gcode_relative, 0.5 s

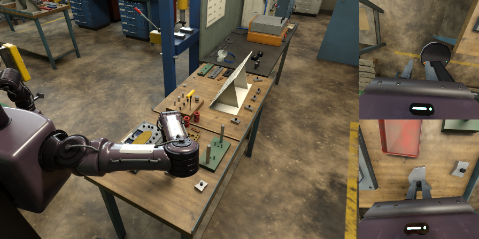R 378 -403 949, 0 0 -100, -15 -99 0, 13. L 349 255 1066, 0 0 -100, -18 -98 0, 31. Base. Camera -306 -641 1826, 74 21 -63, 26 -97 -2

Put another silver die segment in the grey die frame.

T1 G91 G1 X15.5 Y77.1 Z1.9 A0.2 B0.3 C19.1 S0.0
T2 G91 G1 X0.3 Y0.4 Z-0.2
